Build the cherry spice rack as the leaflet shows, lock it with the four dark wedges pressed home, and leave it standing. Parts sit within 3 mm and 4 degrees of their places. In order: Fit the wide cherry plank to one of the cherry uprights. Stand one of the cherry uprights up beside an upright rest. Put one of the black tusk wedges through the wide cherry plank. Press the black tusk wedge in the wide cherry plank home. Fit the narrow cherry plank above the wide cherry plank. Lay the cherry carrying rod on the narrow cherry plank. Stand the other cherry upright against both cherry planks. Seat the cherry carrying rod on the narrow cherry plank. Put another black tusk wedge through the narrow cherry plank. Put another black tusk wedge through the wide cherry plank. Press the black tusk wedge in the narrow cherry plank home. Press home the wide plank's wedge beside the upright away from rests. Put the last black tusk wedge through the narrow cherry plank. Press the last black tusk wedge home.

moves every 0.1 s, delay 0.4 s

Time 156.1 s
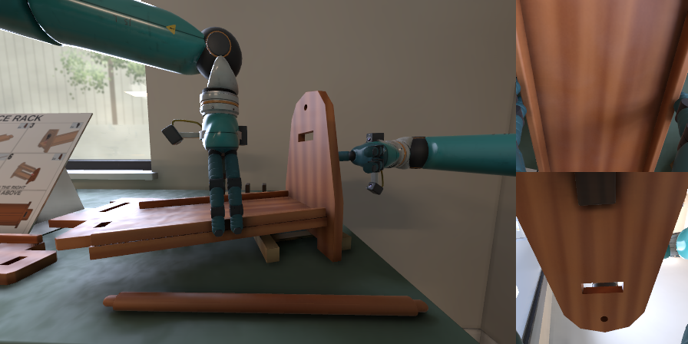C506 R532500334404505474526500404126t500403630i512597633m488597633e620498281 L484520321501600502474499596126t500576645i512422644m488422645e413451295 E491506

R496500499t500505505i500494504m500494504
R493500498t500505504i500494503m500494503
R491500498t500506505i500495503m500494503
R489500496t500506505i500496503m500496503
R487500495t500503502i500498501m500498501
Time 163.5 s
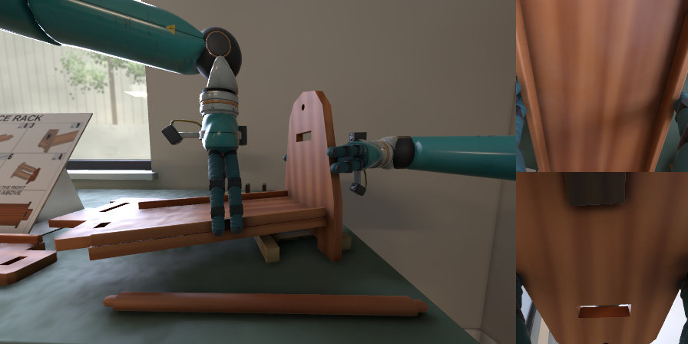C506 R522500331404505474526501404126t500420642i512582641m488577644e618500283 L484520321501600502473499596126t500576645i512422644m488422645e413451295 E491506

R502503500e501497500
R502503500
R501503500
L500499500
hold
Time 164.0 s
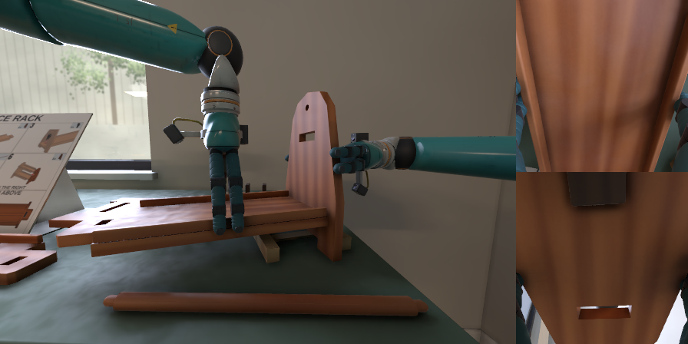C506 R523501332404505474526501404126t500420642i512582641m488577644e618500283 L484519321501600502474498596126t500576645i512422644m488423645e414451296 E491506

L500500500t500479506i500510504m500524507
R501503500 Lt500493502i500503501m500508503
Lt500501500i500499500m500499500
R502503501 Lt500502500i500498499m500498499
Lt500503499i500497498m500497498
R503503501 Lt500503498i500496497m500496497
Lt500512491i500488492m500489492
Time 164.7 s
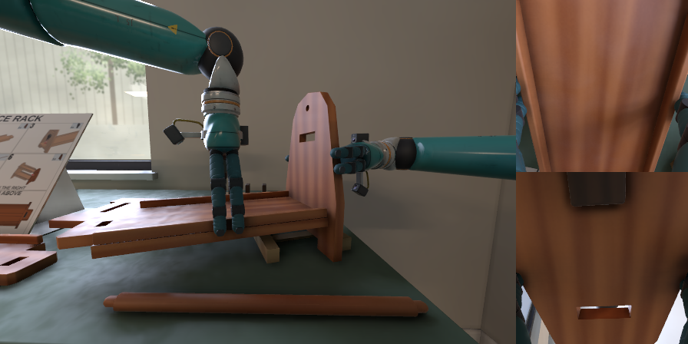C506 R523501332404505474526501404126t500420642i512582641m488577644e618499283 L484520321501600502474499596126t500577644i512421644m488422644e414451296 E491506

Lt500511492i500492494m500492494
Li500496497
Lt500503498
hold
hold
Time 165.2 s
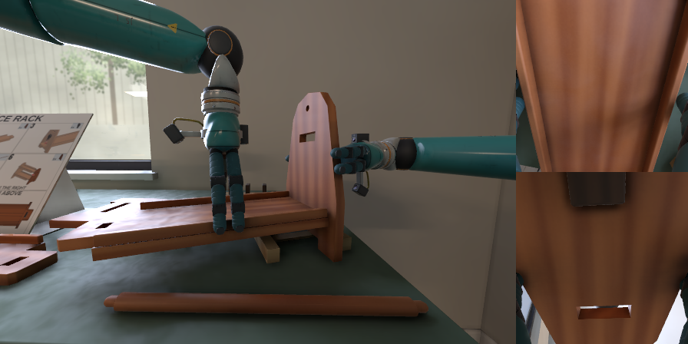C506 R524504331404505473527501404126t500420642i512582641m488577644e620502283 L485523320501600502474499596126t500585639i512413639m488414639e415454294 E491506

hold
hold
L501501501
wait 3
Rt500530508i500480507 L500487500t500492506i500508506m500507506
L500476500t500488508i500511508m500511508
